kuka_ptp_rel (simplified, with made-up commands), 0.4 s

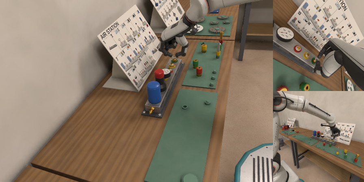R joints 18 9 97 -6 42 -36, 669 -177 56, 0 -18 -98, 100 1 0, 4, tips 24 47 155, 26 82 157, 9 64 89, -14 61 80, -31 59 73. Torso joints 249. Base. Camera 396 801 598, 38 -72 -58, -92 -37 -13

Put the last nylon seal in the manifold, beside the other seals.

PTP_REL {A1 0.07, A2 0.00, A3 0.77, A4 0.43, A5 -0.89, A6 -0.01}
GRIP(0.4)
